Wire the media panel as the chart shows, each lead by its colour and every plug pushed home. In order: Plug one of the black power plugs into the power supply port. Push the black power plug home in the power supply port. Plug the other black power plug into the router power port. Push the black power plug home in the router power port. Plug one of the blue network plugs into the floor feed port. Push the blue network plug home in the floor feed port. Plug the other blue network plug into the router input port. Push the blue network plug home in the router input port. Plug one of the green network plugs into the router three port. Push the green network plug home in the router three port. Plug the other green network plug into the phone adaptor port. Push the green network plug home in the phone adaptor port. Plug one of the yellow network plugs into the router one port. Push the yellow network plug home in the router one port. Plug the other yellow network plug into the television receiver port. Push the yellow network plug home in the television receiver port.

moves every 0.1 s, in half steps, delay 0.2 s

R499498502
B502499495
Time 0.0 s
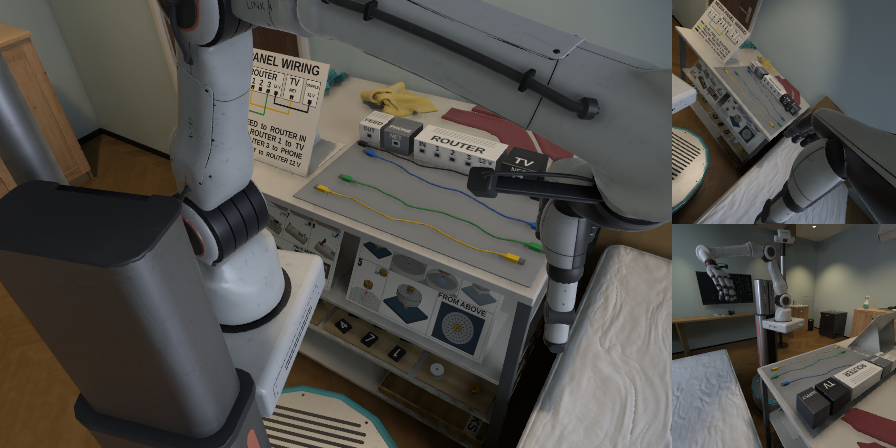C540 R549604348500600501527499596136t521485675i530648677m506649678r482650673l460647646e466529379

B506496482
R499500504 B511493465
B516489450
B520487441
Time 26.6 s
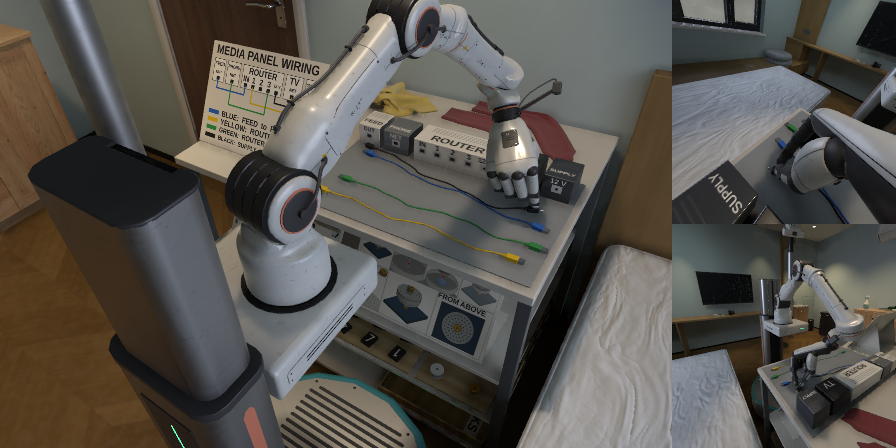C540 R599684481534594492480499402000t521558676i523579678m509561603r486557591l470556582e518569459

R499496499500488500500t500502500i500495500
Ri500495500
Rt501514495i502487495m500500497r500500498l500500499
R500488497502504504500t502517494i503484494m500499495r500500496l501500496
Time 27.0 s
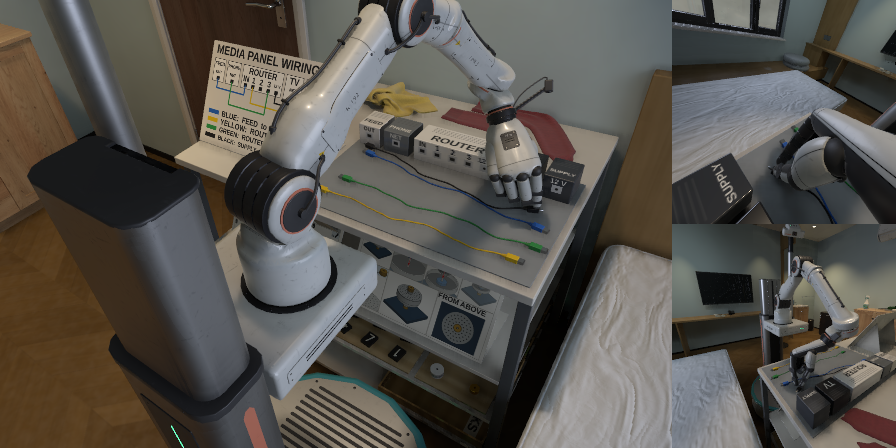C540 R599684481535594496490499400000t521558677i523576679m509562606r486557594l470556584e516565458

R500470497502512513500t501509497i501493497r500500496l502501496
R501458499504518517500t501503499i501497499m500500495r500500496l501501496
R501458499502518518500m500500495r500500496l500500496
R500460494502518518500t501503499i501497499m500500496r500500496l500500497
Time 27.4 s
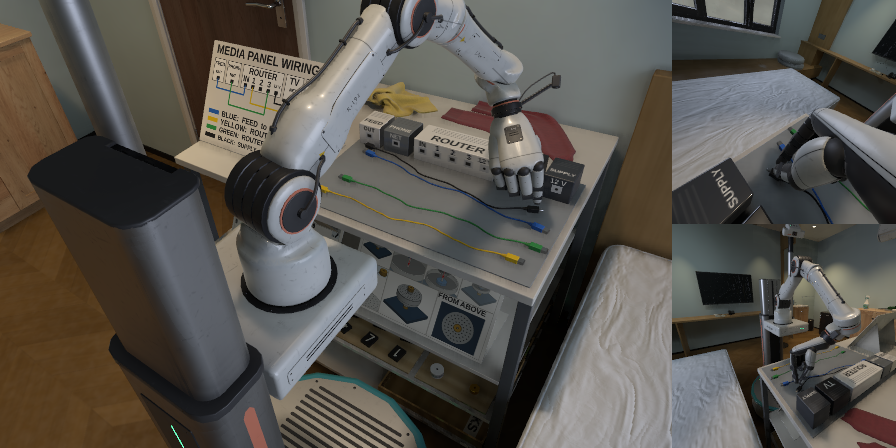C540 R599679481527596495483500402000t521560676i523576678m509561600r486557589l471556580e518565456

R501458493504518520500m500501497r500501497l500501498
R501466493504514514500i500497499m500501499r500502499l500501500
hold
Rm500500501
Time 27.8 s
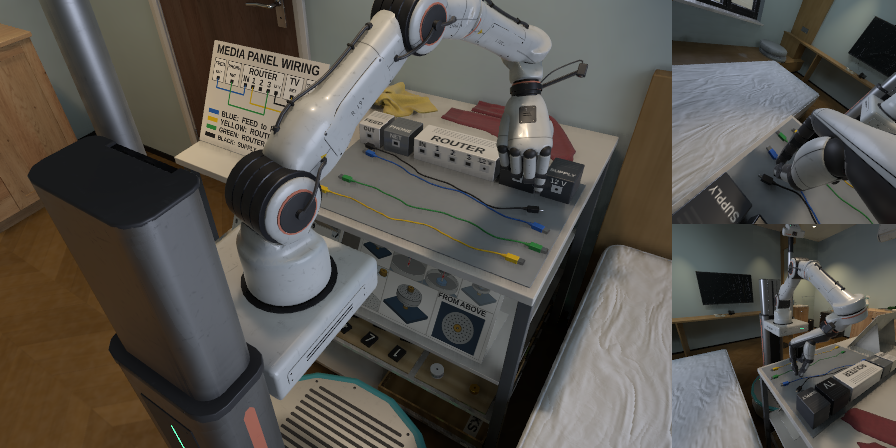C540 R598670480514599495471499404000t521559676i524577678m509562596r486558585l470557577e522568455

R499500499
Rt500503498
hold
hold
R496498499
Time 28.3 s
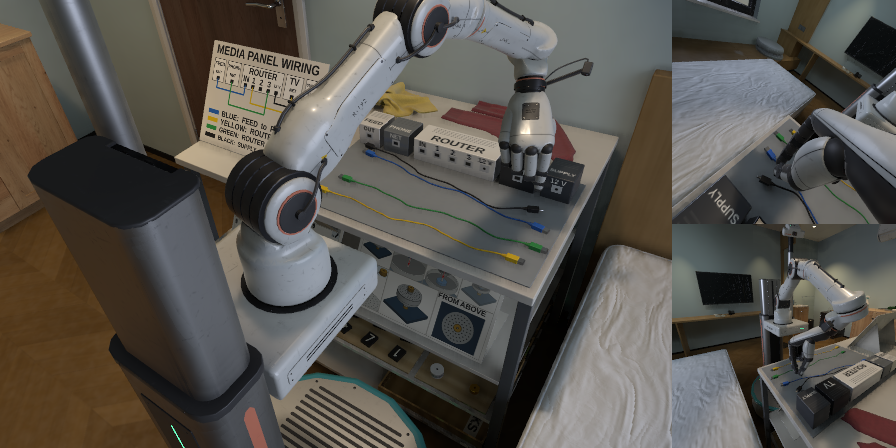C540 R598670480514599495470499404000t521559676i523577678m509562596r486558586l470557577e522568455

Rt501503499
Ri501498499
hold
hold
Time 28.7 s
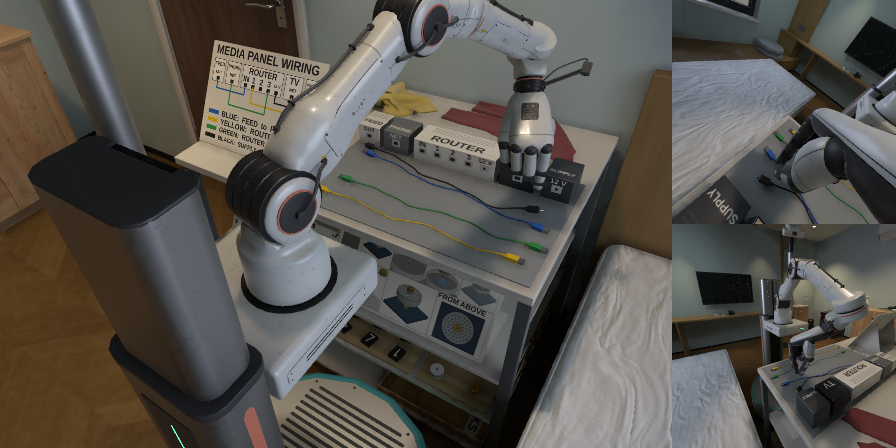C540 R598670480514599494470499404000t521559676i524576678m509562596r486558586l470557577e522568455

Ri500499500
Rt500493502i499511503m500500501
Rt499472505i497529505m500500503r499500502l501500501
Rt499443503i497549502m500499505r500500503l500499502
Rt501447500i499549497m500498506l500499502
Rt502460496i501542493m500499505r500500503l500499502
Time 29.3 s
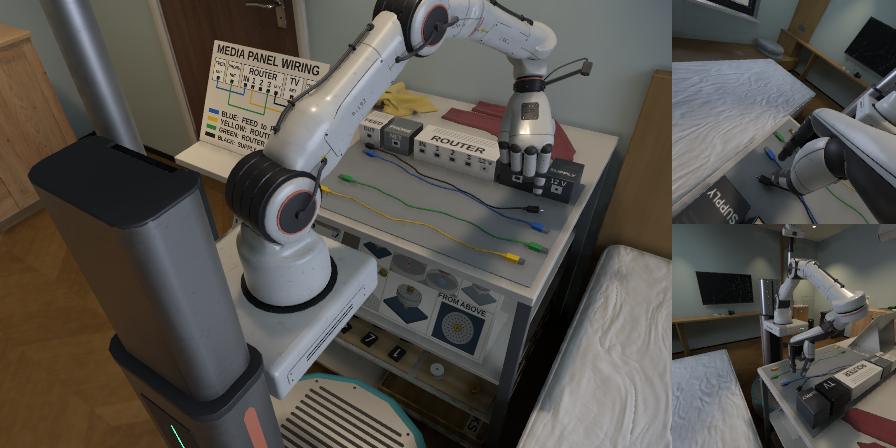C540 R598670480514599494470499404035t520529681i521608683m509562600r486558587l470557579e522568455

Rt501478496i501523494m500501504r500500503l500500502
Rt500487497i500510497l500500502
Rr500500503l500500502
Rl501500502
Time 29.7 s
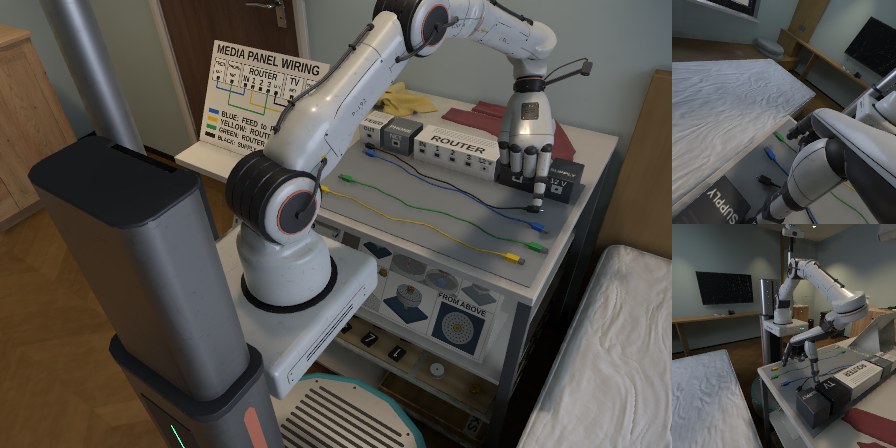C540 R598670480514599494470499404099t522485676i522650676m509562606r486558591l469556582e522568455

R500500500500500503500t500505501i500488502r500499502l501499503
R501502499502500507500t500511501i500487502
R503502497503502511500t500515501i500488501
R504502498506502511500t500513500i500490500
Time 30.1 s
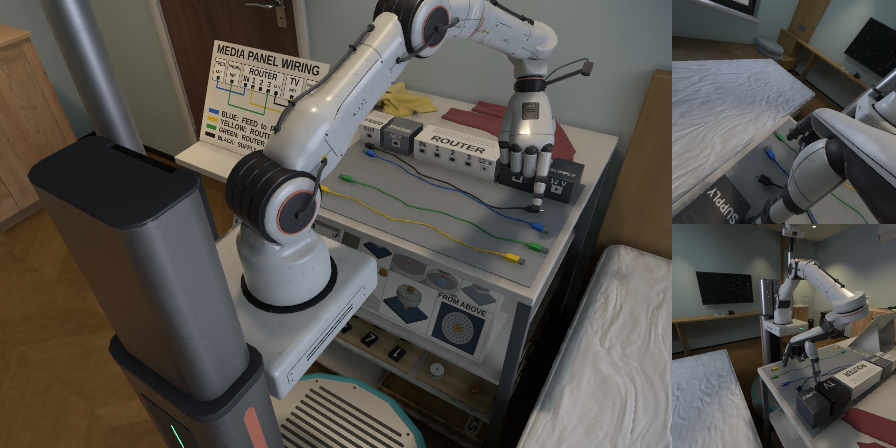C540 R598671480511599495470498404088t522491676i522639678m509562606r486557594l470555585e523569455

R503504500506502511500t499512500i500487500
R501506499503500511500t499513500i500487500
R501502499502500510500t500513500i500487500
Rt500511500i500487496
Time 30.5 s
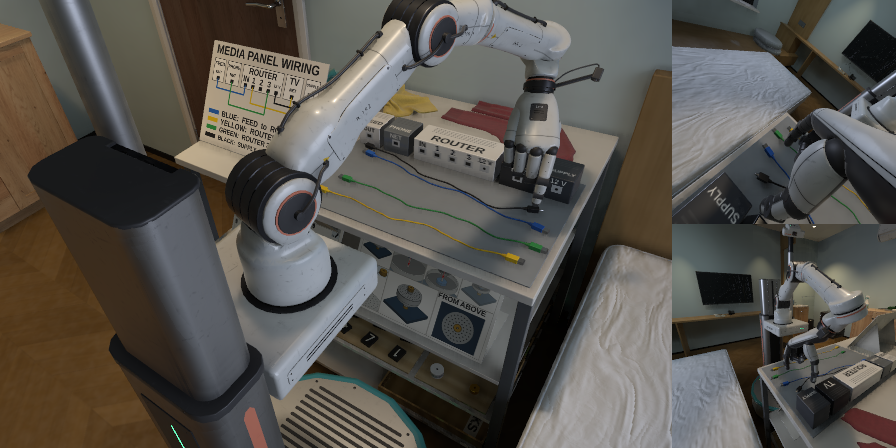C540 R598672480503600498469499405063t521508677i522623678m509562606r486557594l470555585e526573454

Rt501509498i500488489
Rt500509492i501488481
Rt501510484i502490484
Ri502490491
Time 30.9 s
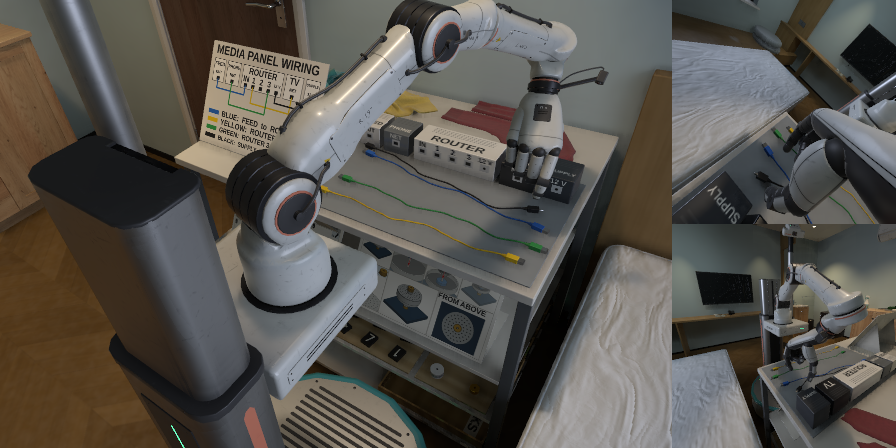C540 R598672480500600498469498405039t522523674i522604665m509562606r486557594l470555585e527575454

Rt500503492i502490498
Rt501506492i501494499
R499500499t502511494i501495500
Rt501510496i500496500
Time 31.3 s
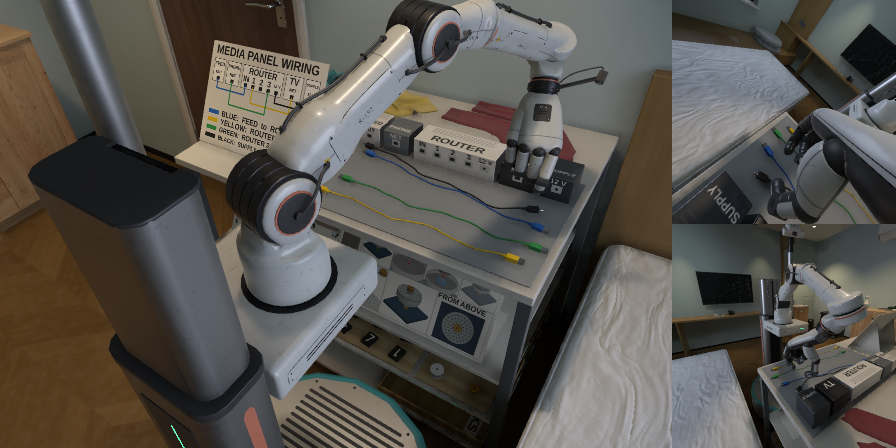C540 R598672480500600498469499405023t523533657i525592656m509562606r486557594l470555585e527575454

Rt501507499
hold
hold
Rt500502500
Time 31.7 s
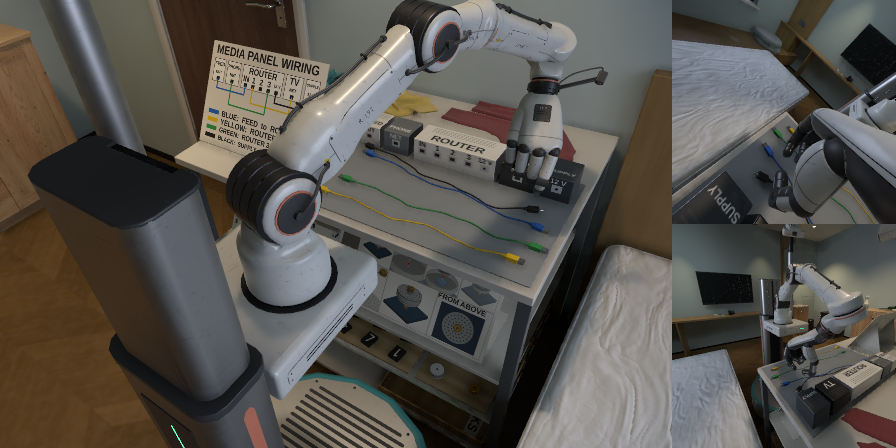C540 R598672480500600498469499405012t524542655i525589657m509562606r486557594l470555585e527575454

hold
Rt500502500
R497500500500496500500t500500499i500498499m500500499r500500499l500500499
R493506502500492500500t500501500i500499500m499500500r499500500l500501500
R490514502500484500500
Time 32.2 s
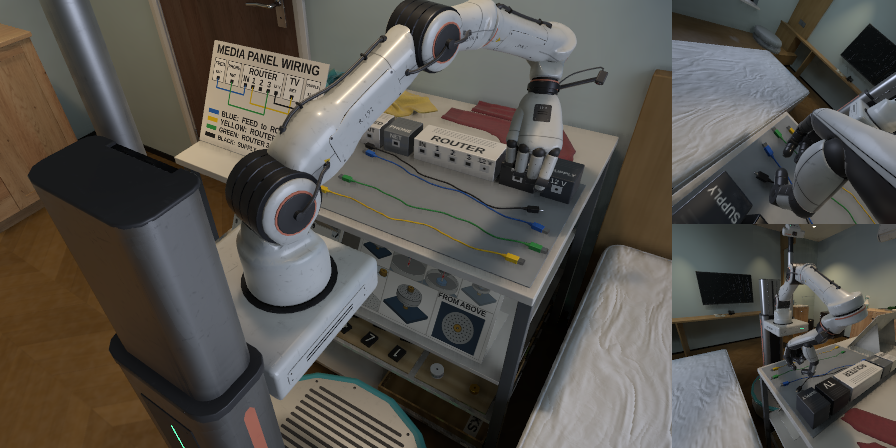C540 R598672480500600498470498405010t525544654i525589657m509562605r486557594l470555585e527574454

R489520501500480500500
R489524501501476499500
R489530501501472499500l501499500
R491534498500478500500
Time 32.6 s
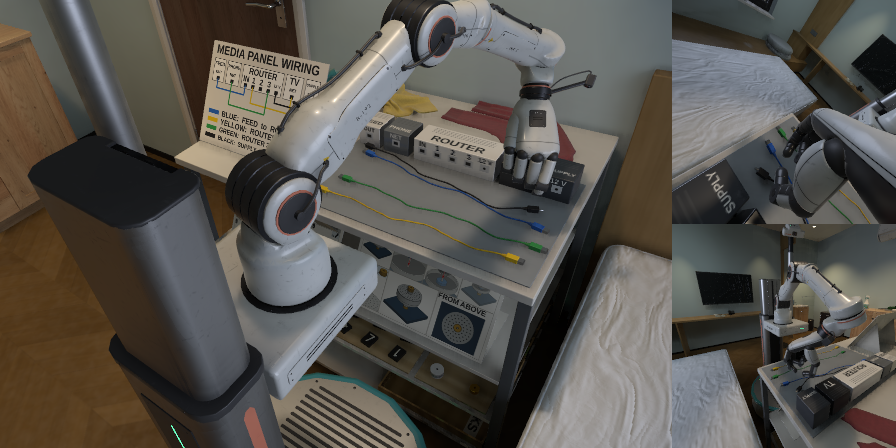C540 R597677481501600499484499401009t525545655i525588657m508562605r485557594l470556585e524571455

R494536497500486500500
R499536499500492500500
R497536500500494500500
R499530499500496500500
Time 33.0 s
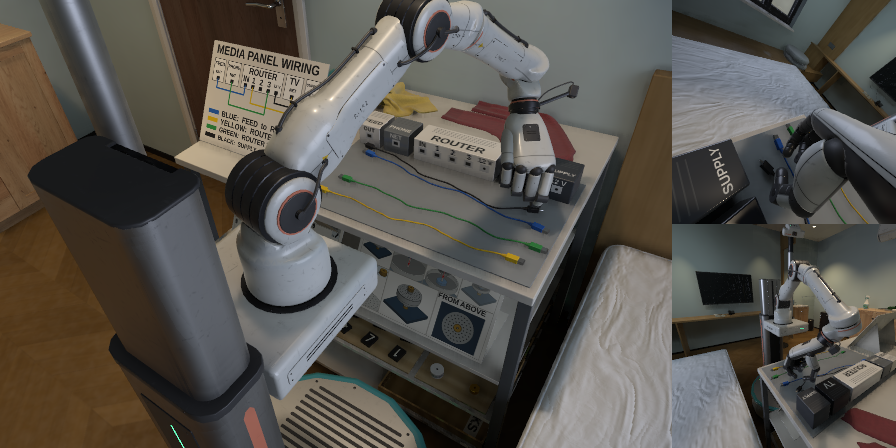C540 R596685481501600499497499400009t525545655i525588657m508562605r485557594l470555585e523571456

R500520497501496499500
R500510497
hold
hold
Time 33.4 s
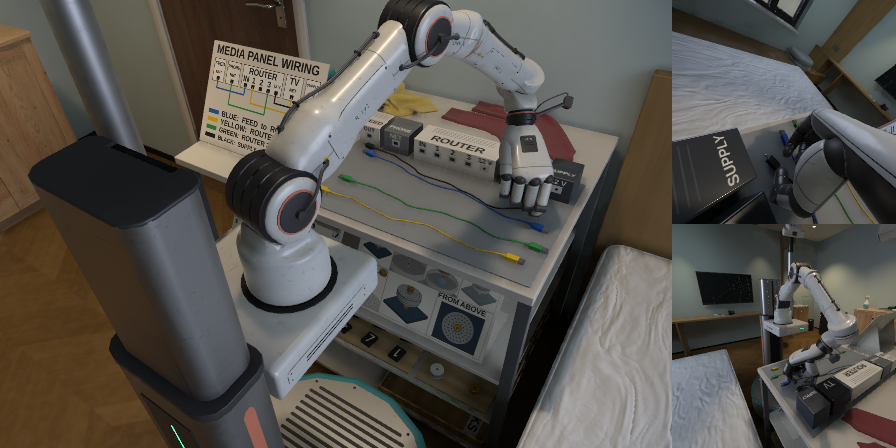C540 R596691481501600499500499400009t525545655i525588657m508562605r485557594l470555585e524573457

R500504500
R501512501
R499514501
R499508501
